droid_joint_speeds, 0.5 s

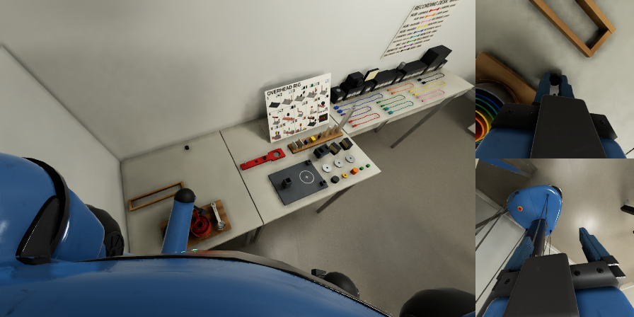R joints -1 -55 144 0 -89 1, 123 -215 174, 0 0 -100, 0 -100 0, 94. L joints 12 -17 98 -15 -70 57, 338 327 20, 13 28 -95, 91 -42 0, 21. Torso joints 835. Base. Head 12 58. Camera 98 14 927, 52 11 -85, 21 -98 0

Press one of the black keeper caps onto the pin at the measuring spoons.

[0.00, 0.00, 0.00, 0.00, 0.00, 0.00, 0.00, -0.06, -0.06, 0.47, 0.01, -0.41, -0.05, 1.00, 0.000, 0.000, 0.000, 0.000, 0.00, 0.00]
